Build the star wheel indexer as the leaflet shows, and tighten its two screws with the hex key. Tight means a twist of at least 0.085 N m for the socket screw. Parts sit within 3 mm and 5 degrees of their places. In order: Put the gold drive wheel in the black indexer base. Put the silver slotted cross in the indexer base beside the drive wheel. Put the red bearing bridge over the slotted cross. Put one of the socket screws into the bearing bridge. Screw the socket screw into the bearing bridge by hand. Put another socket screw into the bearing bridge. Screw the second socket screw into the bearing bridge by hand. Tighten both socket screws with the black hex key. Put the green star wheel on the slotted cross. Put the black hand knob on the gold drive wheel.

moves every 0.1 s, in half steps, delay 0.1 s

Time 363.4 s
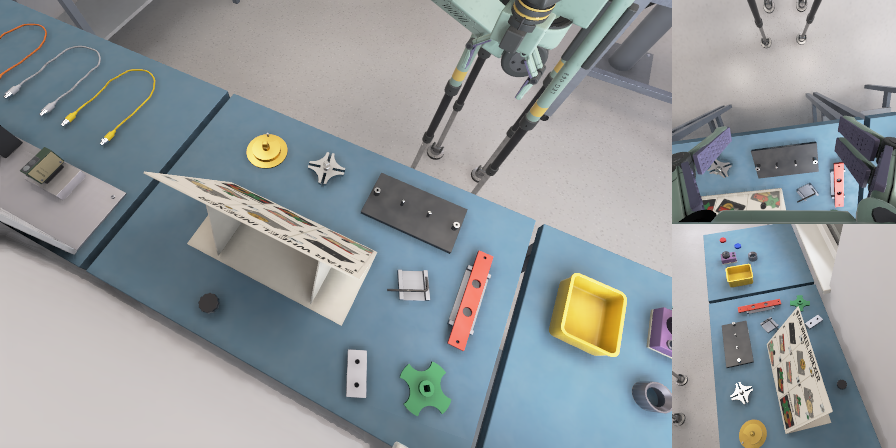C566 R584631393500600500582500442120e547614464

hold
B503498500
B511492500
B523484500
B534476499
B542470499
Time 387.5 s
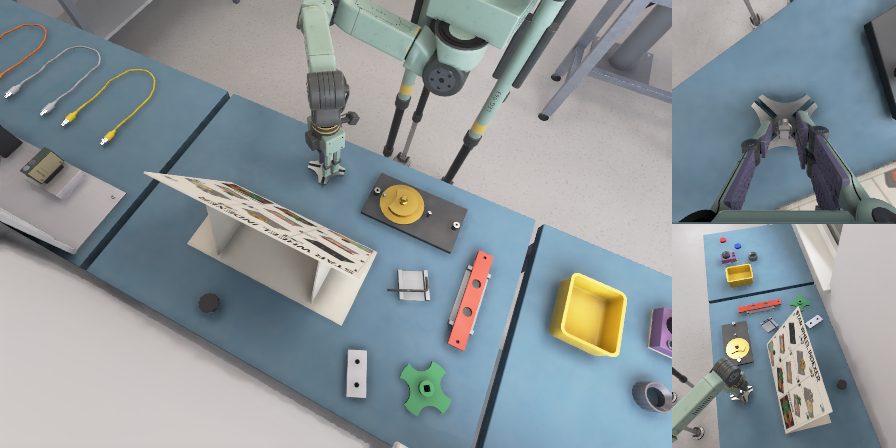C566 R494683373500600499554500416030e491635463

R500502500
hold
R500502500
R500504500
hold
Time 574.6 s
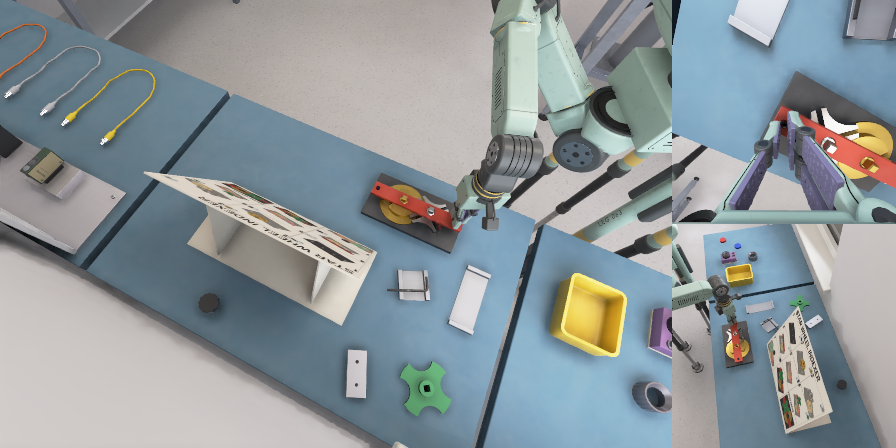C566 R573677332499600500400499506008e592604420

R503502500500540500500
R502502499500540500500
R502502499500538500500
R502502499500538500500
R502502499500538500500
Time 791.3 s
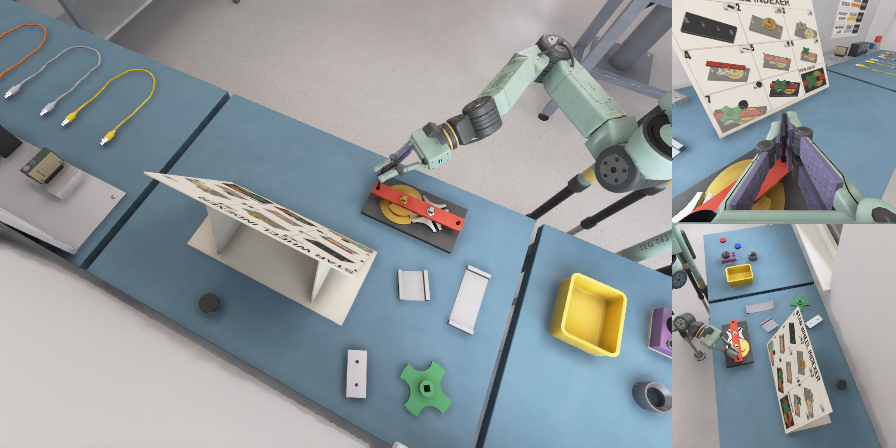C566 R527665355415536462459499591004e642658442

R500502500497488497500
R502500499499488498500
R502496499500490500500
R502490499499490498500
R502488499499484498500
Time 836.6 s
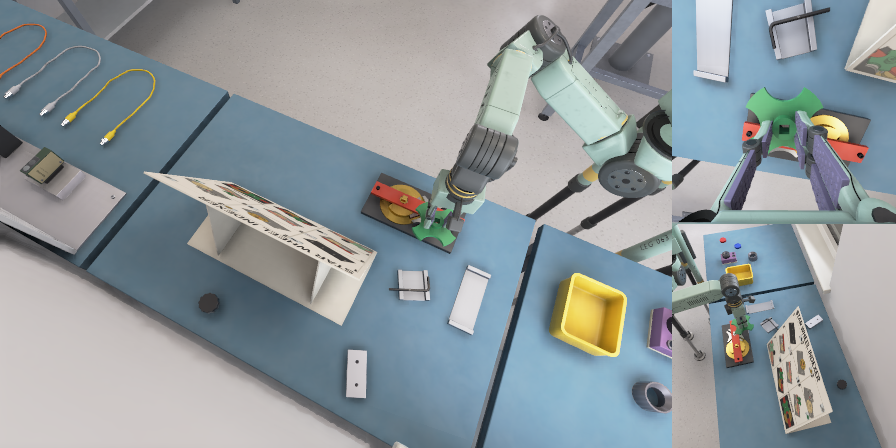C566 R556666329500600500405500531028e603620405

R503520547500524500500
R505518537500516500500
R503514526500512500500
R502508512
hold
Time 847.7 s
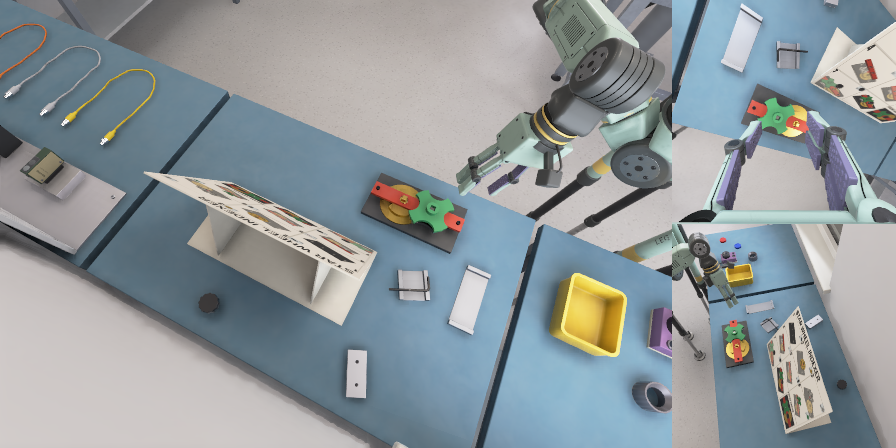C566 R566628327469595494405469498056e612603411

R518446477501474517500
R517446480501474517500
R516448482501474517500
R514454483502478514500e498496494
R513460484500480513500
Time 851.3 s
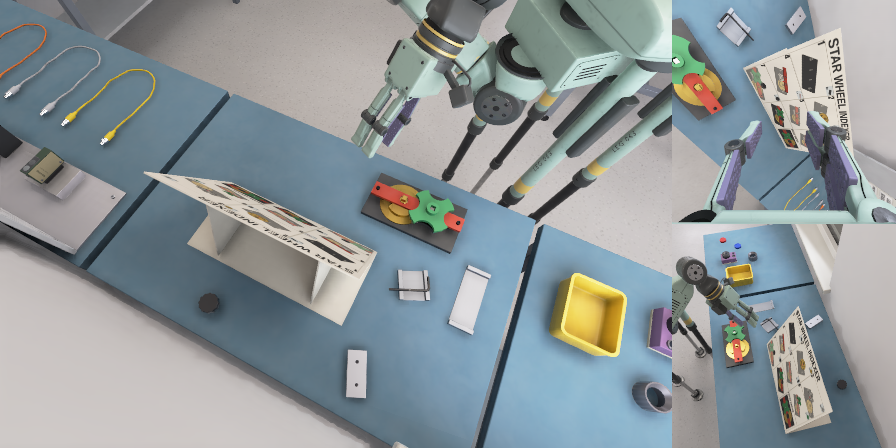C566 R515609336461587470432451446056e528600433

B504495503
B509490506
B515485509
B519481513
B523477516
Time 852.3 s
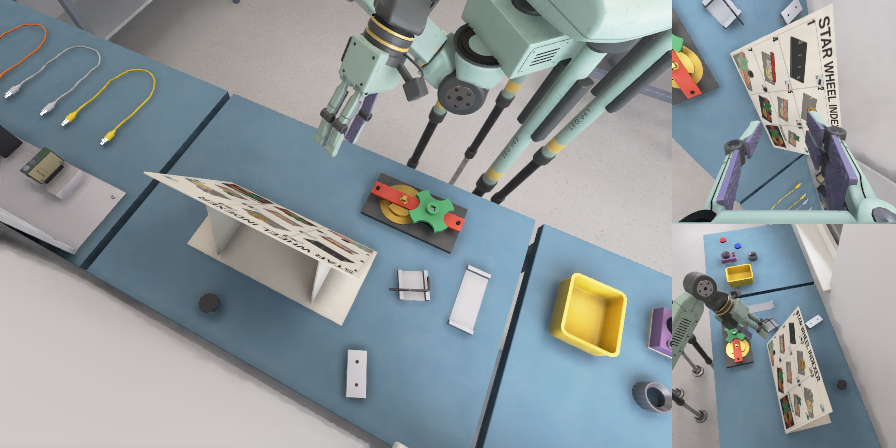C566 R497609337464587466438450439056e499600435

B540460527
B542458528
B542458528
B542458528
B543457529
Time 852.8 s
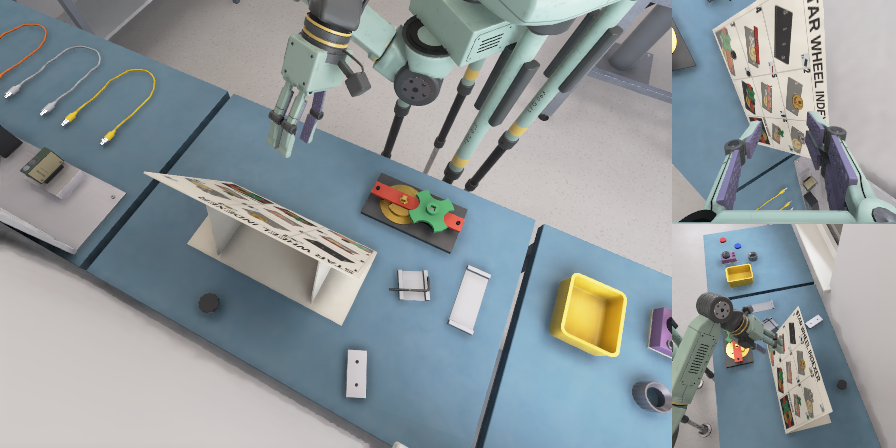C566 R476609336468587462445450433056e470600433

B543457529
B542458528
B541459528
B539461526
B537463525
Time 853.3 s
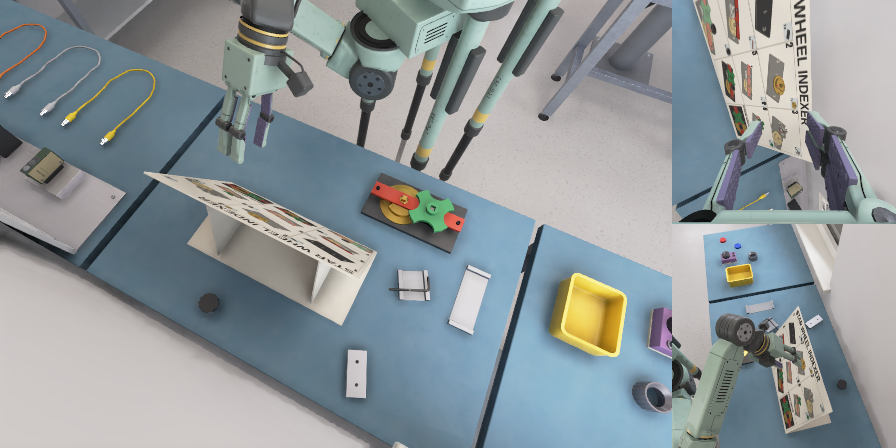C566 R459609333472587459452450428056e441600429

B534465523
B530469521
B527472519
B524476516
B520479514
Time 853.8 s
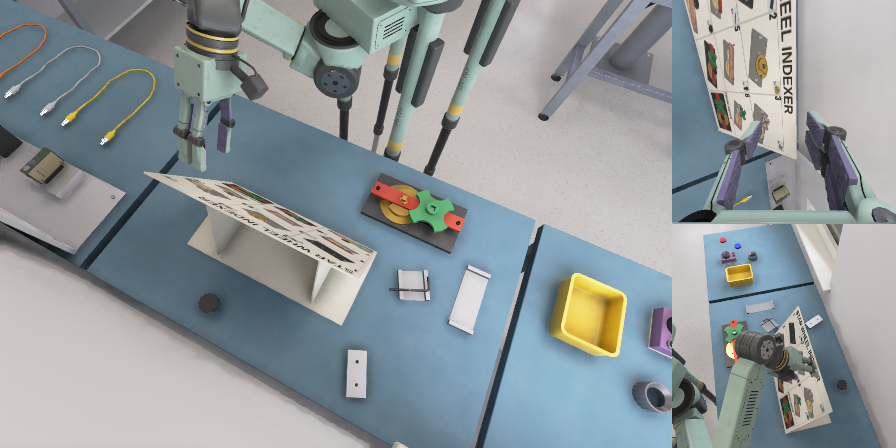C566 R446609330475587457457450424056e420600424

B516484511
B512488508
B507493504
hold
hold
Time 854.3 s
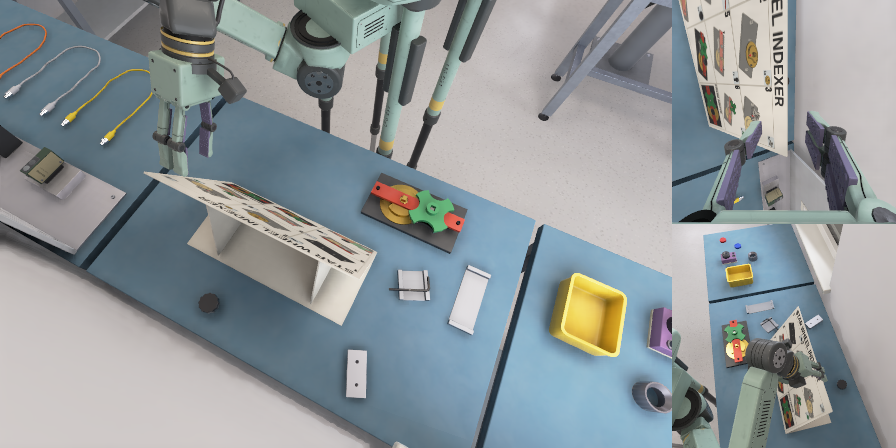C566 R441609328476587456459450423056e413600422

hold
hold
hold
hold
hold
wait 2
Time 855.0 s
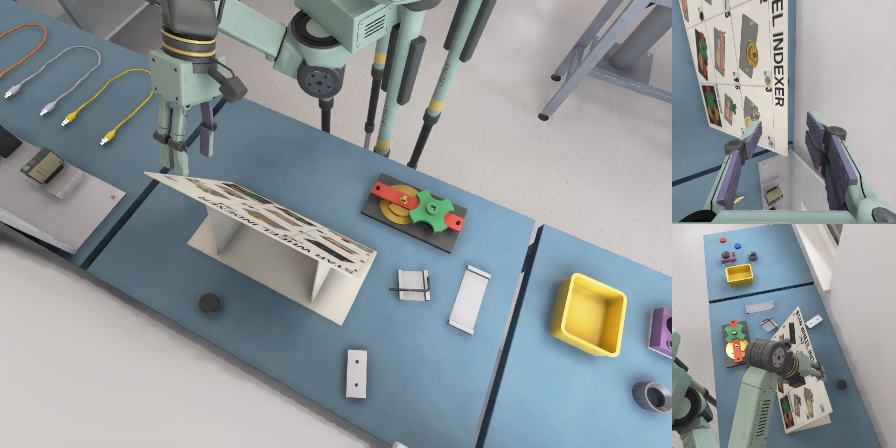C566 R441609328476587456459450423056e414600422

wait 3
R497500487
R492502475498500501500
R489502462
R486502452497498500500
R484504443496498501500
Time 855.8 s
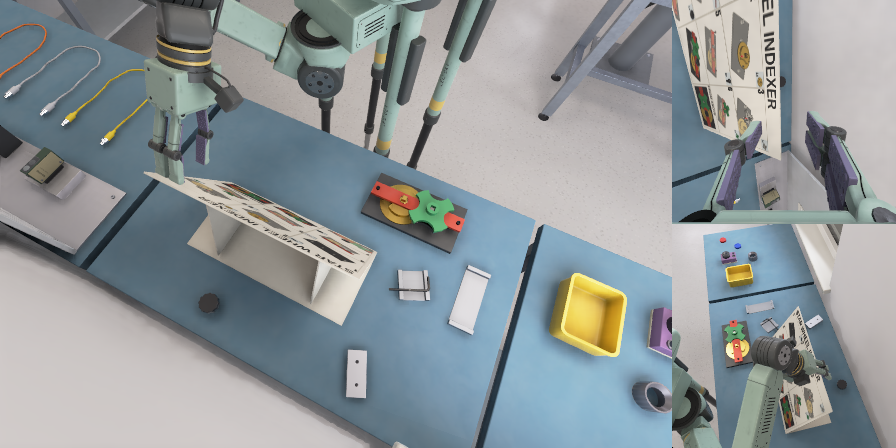C566 R440609322476586456460450423056e414599417

R481504440494498502500e494514453
R481504440e489526444
R483508439497500503500
R485512445500500500500
R488516448504500499500
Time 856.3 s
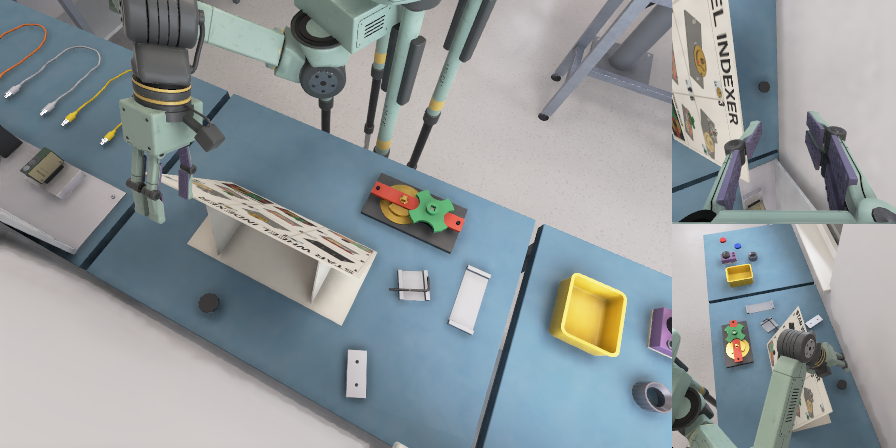C566 R434611305476585454461448424056e413602404

R488530448510500494500
R488540448515500493500
R487548453515500493500
R490552456515498493500e505524446
R490554466515500490500
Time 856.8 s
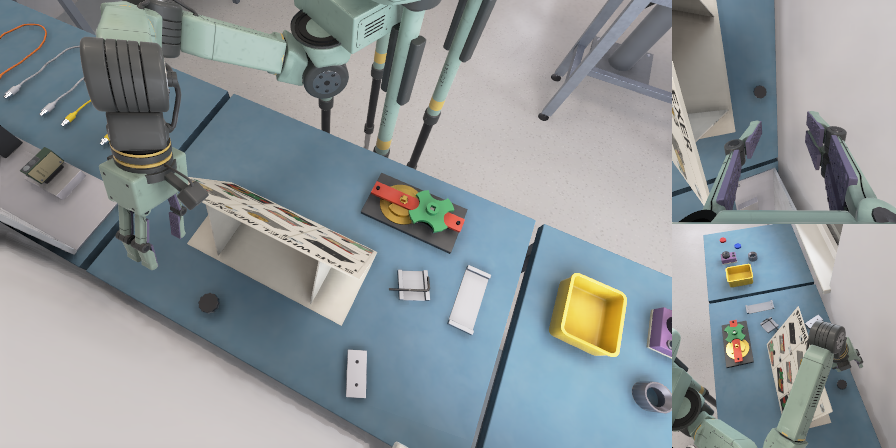C566 R431621292481591464458460419056e416605390

R490556472516500492500
R492558478516500492500
R495560481518500490500
R496560485518500490500e508514470
R497554490515500493500
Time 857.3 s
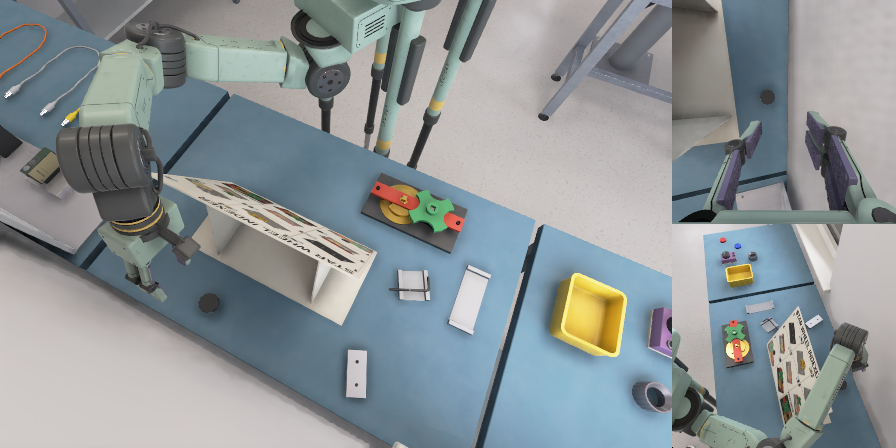C566 R429637286490597480456478413056e418611379

R498542494512500495500
R499530496507500496500
R500516497503500497500
hold
hold
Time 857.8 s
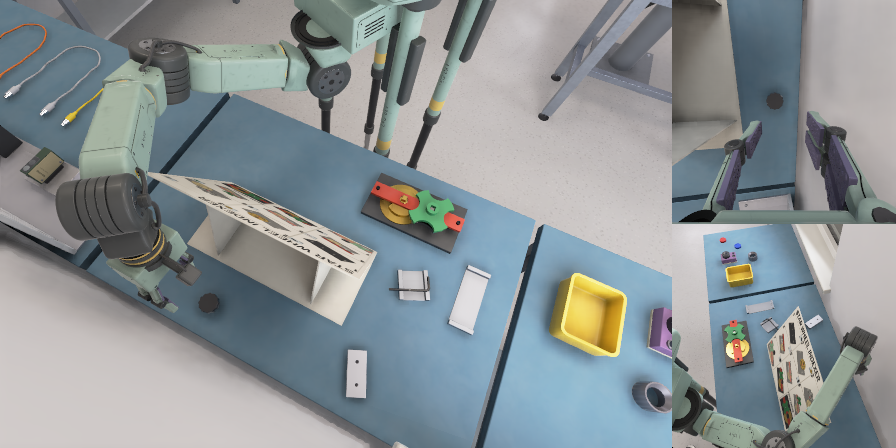C566 R429645284494599488455486412056e418613376

hold
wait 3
R500504500
R503518497503494500500e503498497
R508544494507488499500e506494495
R511570491510484497500e506490492
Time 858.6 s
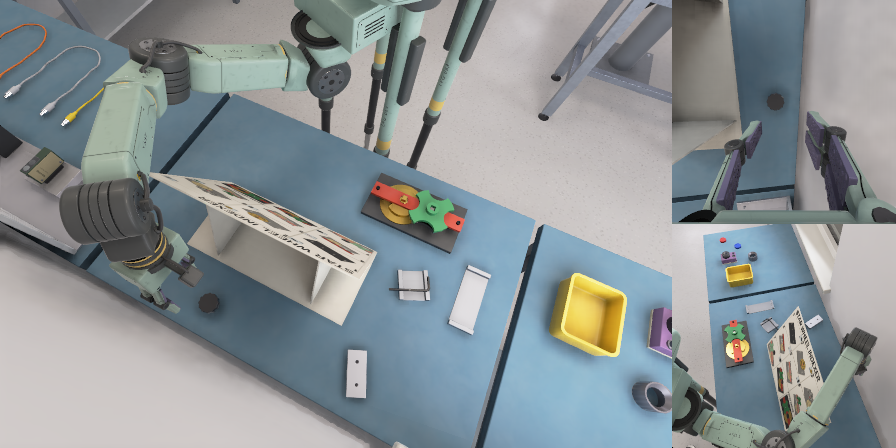C566 R430650284494599490459488410056e419613376

R508588494512480495500e508490494
R503592500512482495500e508490494
R497582505510484494500e508492494
R495562507506488495500e506492498
R494536505503494497500
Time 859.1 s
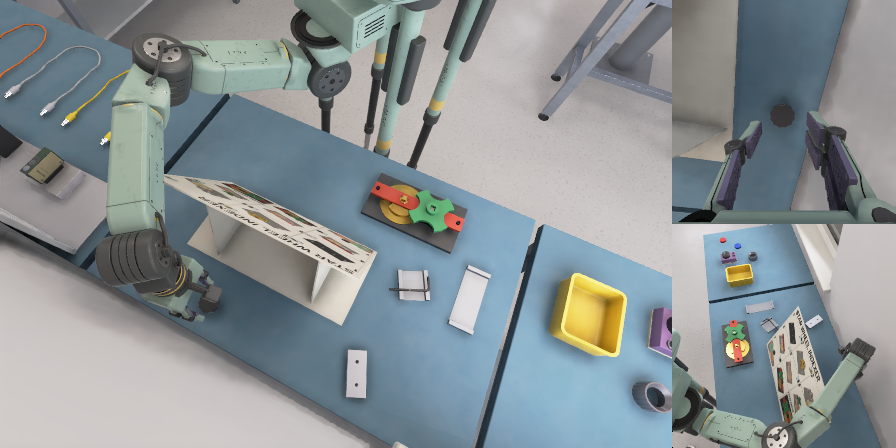C566 R430671284500600499473499404056e421611374

R497514503
hold
hold
hold
Re509482498
Re520462499
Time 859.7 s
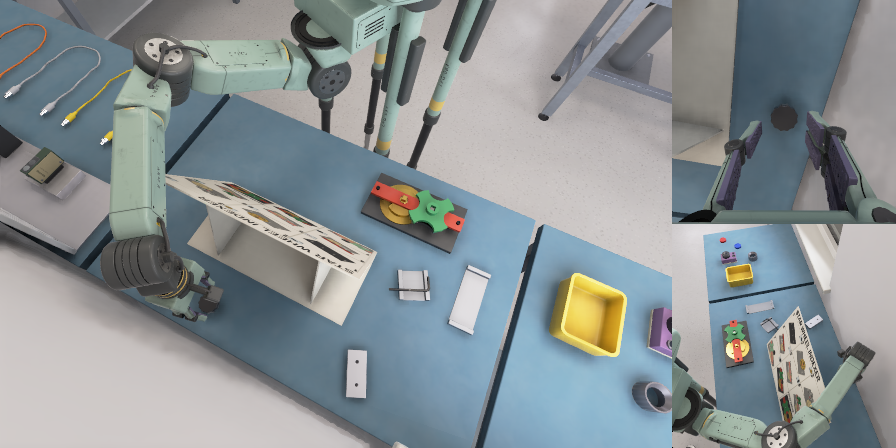C566 R430673284500600500473500404056e421610374

Re524456498
Re527456498
Re524464498
hold
hold
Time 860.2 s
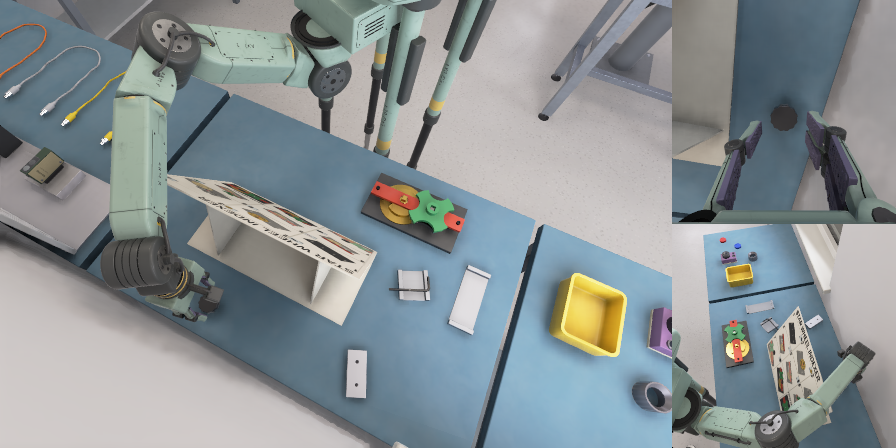C566 R430673284500600500473500404056e427600374

hold
R500506500
R502514499e490514498
R500518500
R500518500e487520497
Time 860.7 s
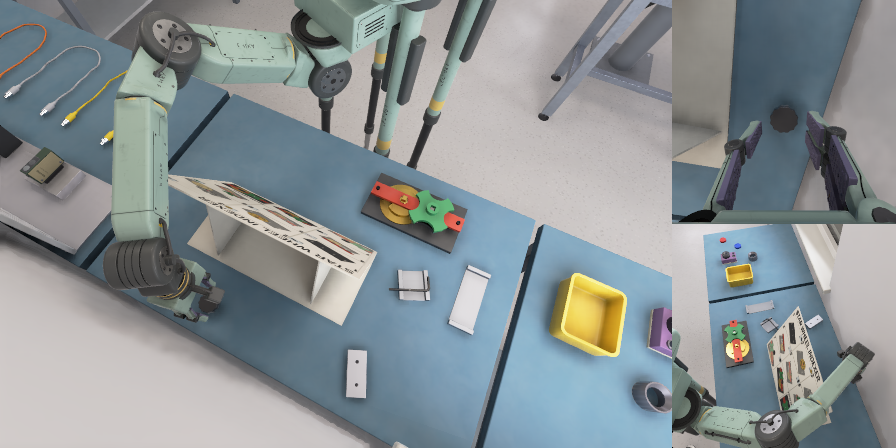C566 R430675284500600500473500404056e425602374

R500516500
R499514498e489522499
R497508500
hold
hold
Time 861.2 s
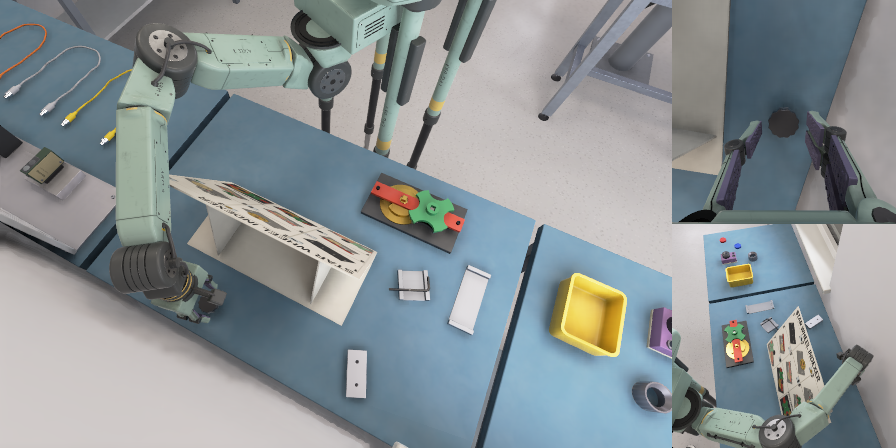C566 R430678284500600500473500404056e423606374

hold
hold
Re510484497
R502500499e522470495
Re526464494
R500500500e522472495
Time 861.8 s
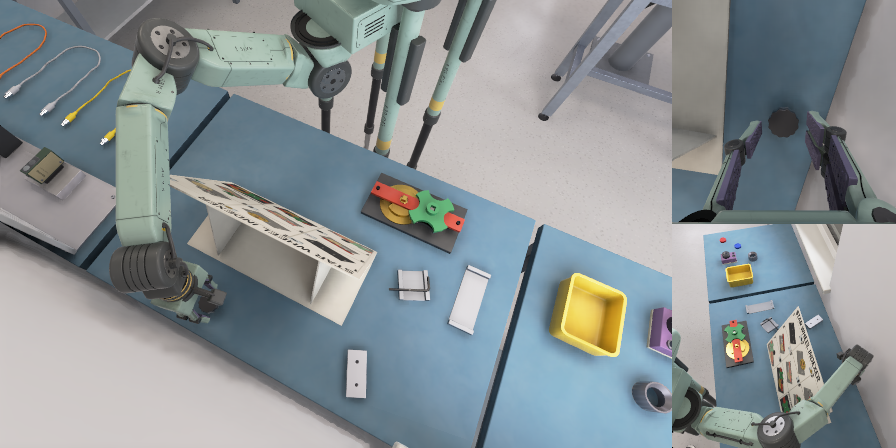C566 R430678284500600500473500404056e427601373

hold
hold
hold
R500512500
R500522503e489516499
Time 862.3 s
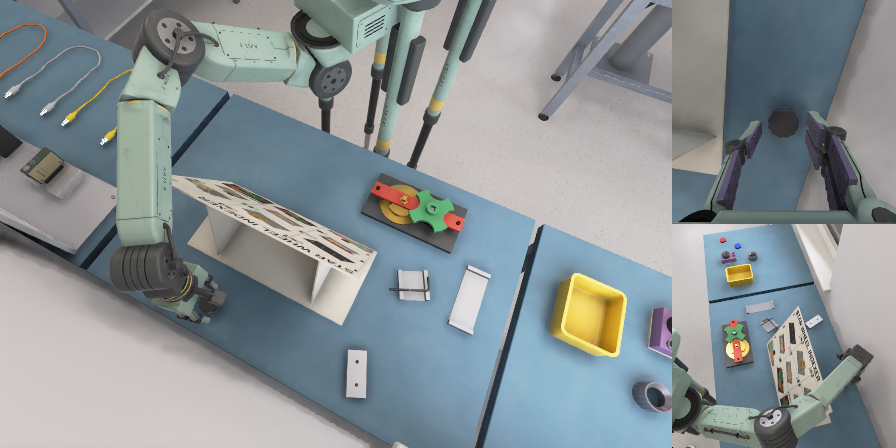C566 R430678284500600500473500404056e428600373

R500524503
R500520500e487520500
R500512500
hold
hold
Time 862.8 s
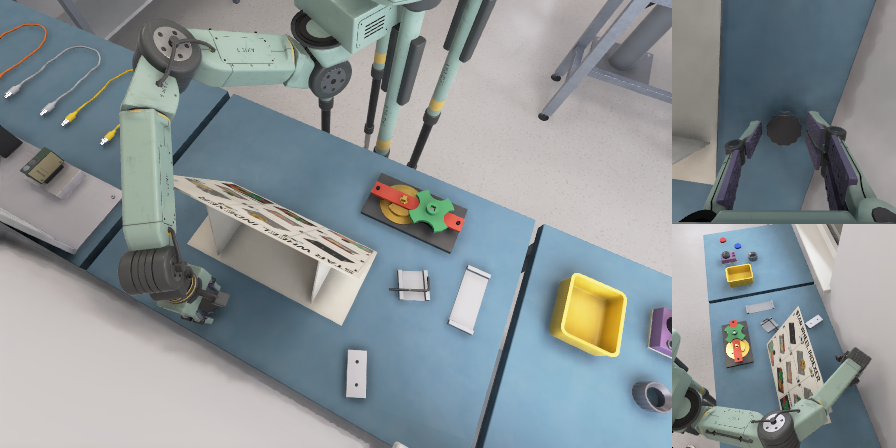C566 R430683284500600500473500404056e425604373

hold
R500500500500500500460
R500500500500500500460e494508499
R500500500500500500460
R499502498500500500460
R502500499500500500460
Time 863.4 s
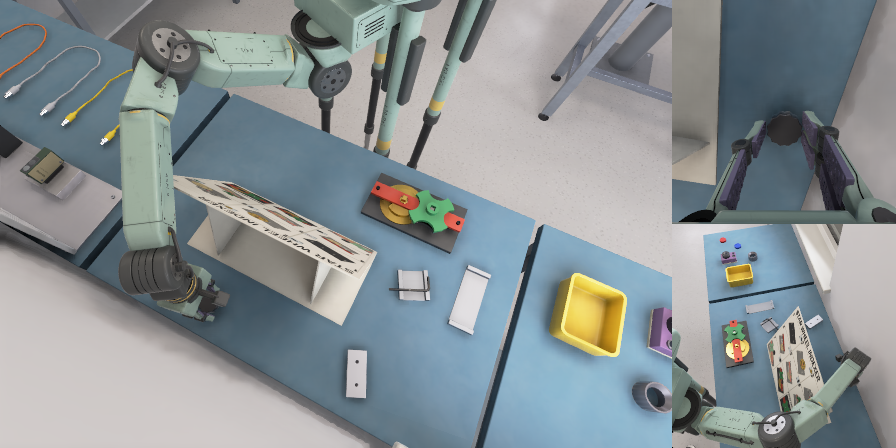C566 R430683284500600500473500404043e425605373

R500500500500500500490
R500500500500500500490
R500500500500500500490
hold
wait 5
R500486500e493508504
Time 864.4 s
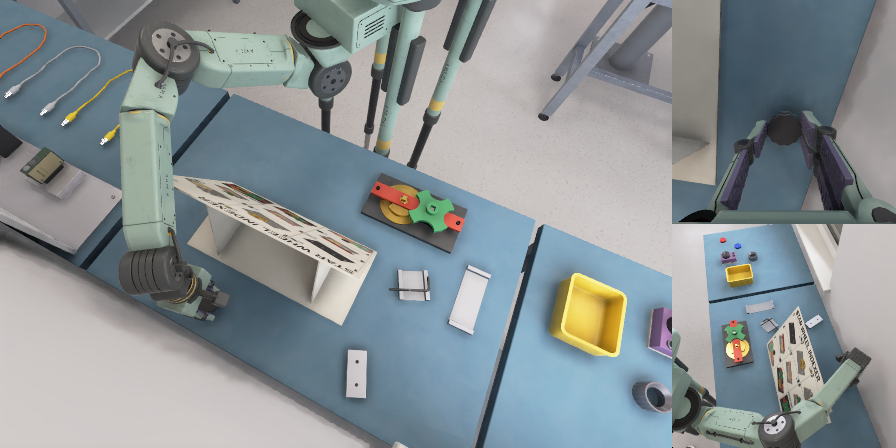C566 R430683284500600500473500404042e425605373

R501472502e487514506
R500456503e487514506
R498446501e488516505
R500432500e491514502
R500424500e493512501
